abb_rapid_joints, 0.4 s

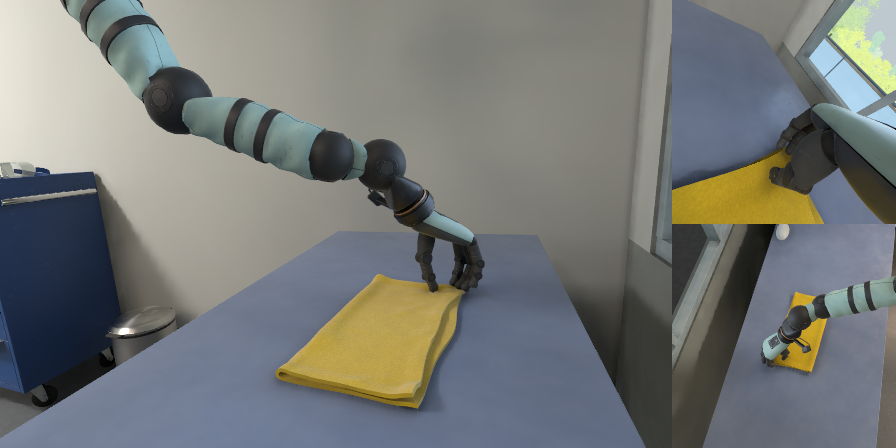R joints -9 27 48 -21 -40 -9, 577 188 759, 0 0 -100, 80 60 0, 27, tips 15 26 124, 22 68 125, 5 68 125, -13 68 122, -33 69 110. Torso joints 354. Base. Camera 642 -439 993, -37 91 -19, 93 37 -7
MoveAbsJ [-9.3,27.2,48.4,-20.9,-39.7,-8.8], vmax, fine, tool0;
g_MoveTo 27.2;
Set_thumb [15.1,25.7,124.2];
Set_index [22.4,68.0,124.9];
Set_middle [5.0,67.9,124.9];
Set_ring [-12.7,68.0,121.6];
Set_little [-32.6,68.8,109.5];
Set_torso [353.5];
Set_base [0.0,0.0,0.0];

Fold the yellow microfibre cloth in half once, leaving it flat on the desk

MoveAbsJ [-7.9,21.2,68.8,-28.4,-52.9,-0.4], vmax, fine, tool0;
g_MoveTo 51.4;
Set_thumb [15.0,12.8,124.3];
Set_index [23.6,80.5,124.9];
Set_middle [5.0,81.2,124.9];
Set_ring [-13.9,81.1,121.6];
Set_little [-35.3,80.9,109.6];
